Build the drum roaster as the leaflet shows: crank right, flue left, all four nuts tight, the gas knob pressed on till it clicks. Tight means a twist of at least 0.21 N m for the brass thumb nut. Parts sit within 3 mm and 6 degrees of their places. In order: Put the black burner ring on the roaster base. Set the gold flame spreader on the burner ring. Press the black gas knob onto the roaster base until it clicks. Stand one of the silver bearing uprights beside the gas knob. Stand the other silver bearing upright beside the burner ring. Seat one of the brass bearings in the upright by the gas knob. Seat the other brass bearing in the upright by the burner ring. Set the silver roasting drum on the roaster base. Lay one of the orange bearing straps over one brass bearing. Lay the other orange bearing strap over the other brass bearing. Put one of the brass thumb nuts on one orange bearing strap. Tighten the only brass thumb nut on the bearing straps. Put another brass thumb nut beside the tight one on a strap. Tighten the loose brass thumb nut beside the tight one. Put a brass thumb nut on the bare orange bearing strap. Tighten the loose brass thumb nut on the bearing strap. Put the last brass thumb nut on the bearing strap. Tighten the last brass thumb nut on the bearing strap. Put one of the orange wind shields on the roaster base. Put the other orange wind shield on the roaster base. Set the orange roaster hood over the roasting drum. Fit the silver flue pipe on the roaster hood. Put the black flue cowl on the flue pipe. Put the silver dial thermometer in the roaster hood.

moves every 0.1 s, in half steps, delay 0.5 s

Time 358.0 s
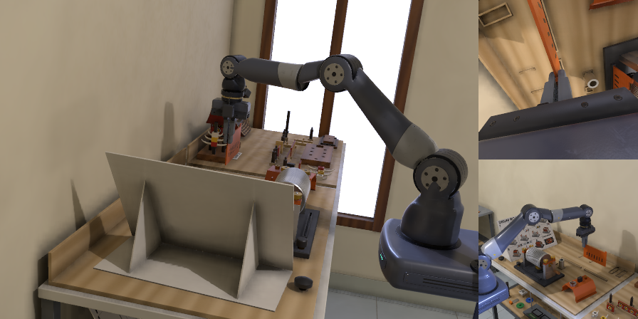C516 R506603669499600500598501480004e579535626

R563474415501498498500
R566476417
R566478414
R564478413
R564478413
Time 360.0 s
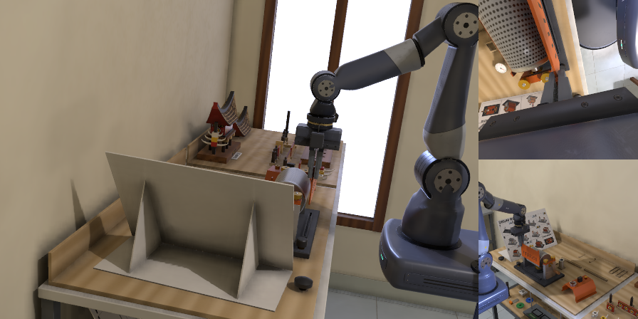C516 R562609592500600499598500481004e630501590

hold
hold
R500498500
R499500502503500500500
R496500502
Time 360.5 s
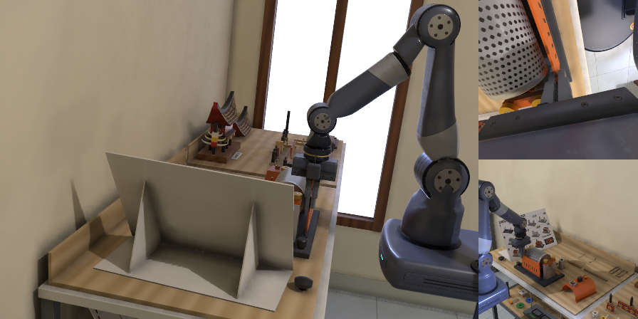C516 R562624592500600499598500481004e620503590

R496502502503500500500
R499504502
R502506501
R502508501
R502510501
R502510501
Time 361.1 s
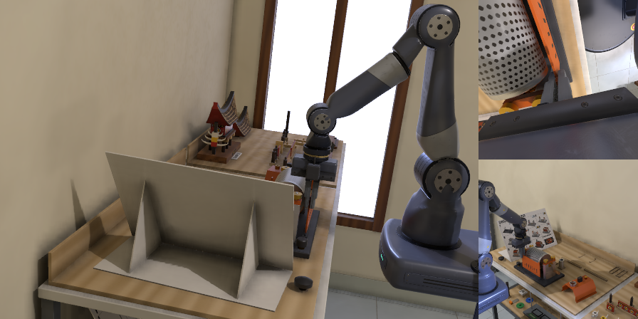C516 R561624592500600500598500481004e619503590

R499508502
R499508502
R499508502
hold
hold
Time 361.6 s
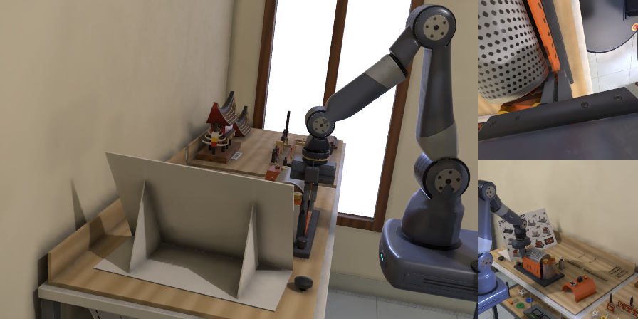C516 R561626592500600501598500481004e616503590

R500500500502500501514
R500500500502500501506
hold
hold
hold
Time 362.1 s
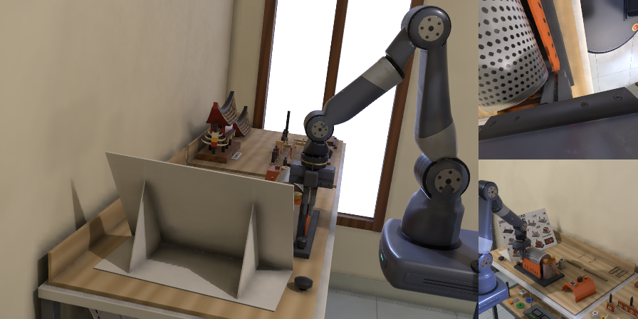C516 R561628592501600501598499481004e615504590

hold
hold
hold
hold
R497472503
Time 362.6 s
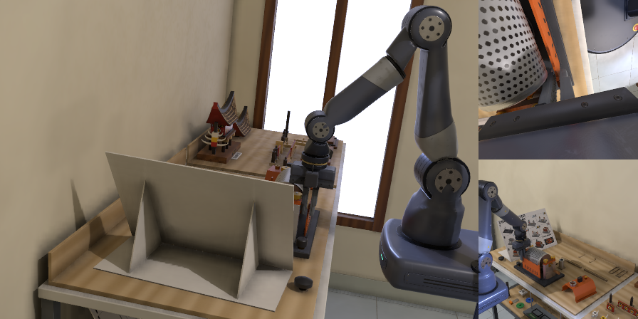C516 R562629592500600501598500481009e615504590

R497442503
R499422502
R500416503500498500500
R501418514500492500500
R500426531498486499527
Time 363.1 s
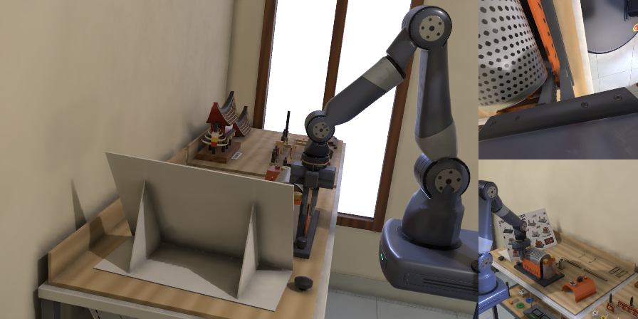C516 R562628592500600501598500481009e616503590

R497452557498476499500
R493480580500468500500
R495498594501464498500
R495504597501464498500
R495504600500462500500
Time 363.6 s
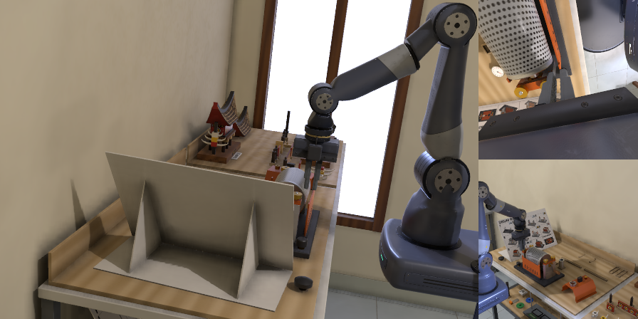C516 R561607594500600501599501485010e632501590

R498506600500462500500
R499508601501462498500
R499510598501464498500
R498510597500464500500
R496508598502464501500
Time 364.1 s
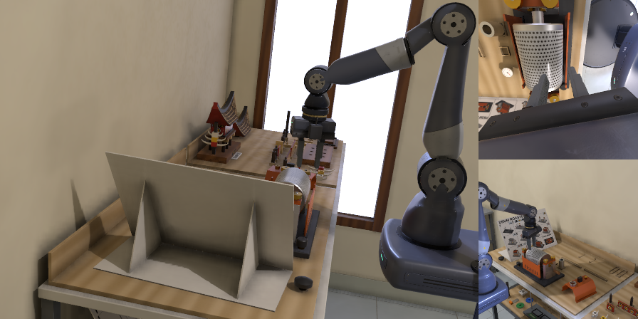C516 R560603617500600500599500516036e628501594

R495504600502464501500
R494502601500462500500
R495504600501462498500
R498504597503464500500
R499506598502464501500
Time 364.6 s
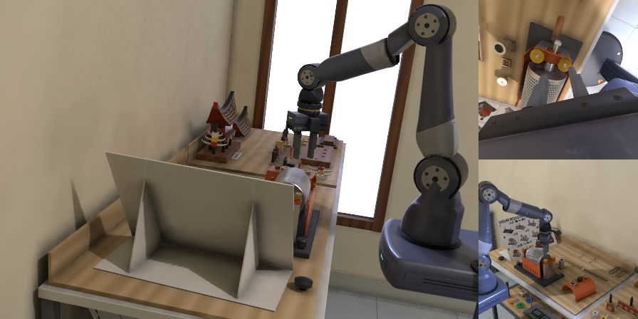C516 R559605644500600500587500549036e619504605

R496508598500464500500
R496514593500464500500
R497522586502462501500
R498536566502466501500
R497548544501472498500
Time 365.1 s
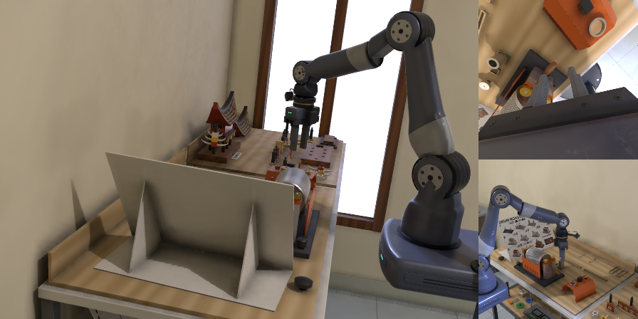C516 R558606671500600500565500576036e611510620

R500554526501482498500
R501550511502494501500
R500528503
R501508498
hold
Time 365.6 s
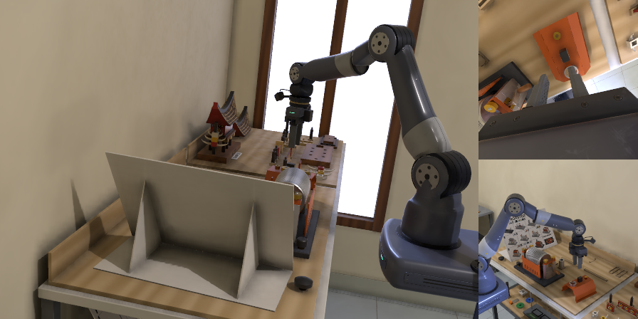C516 R557613693500600499536501593036e605521634

R501498498
hold
hold
hold
hold
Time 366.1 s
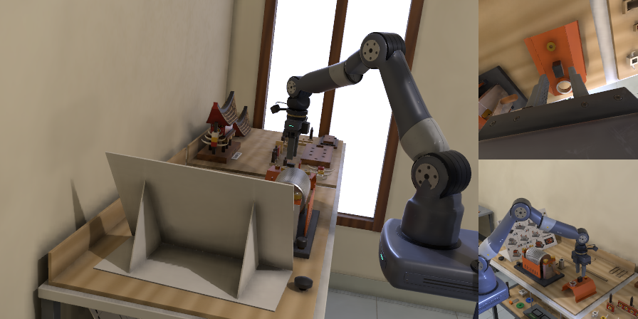C516 R557621696500600500531500595036e603523637

R498500499
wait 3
R504512498
R504526498
R504530498
R504528498
R504528498
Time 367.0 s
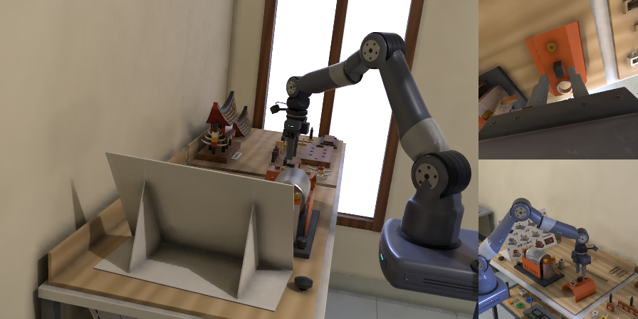C516 R557621696500600500532500595036e603523637

R503526497
R501514498
R501504498
hold
R501498498500500500472
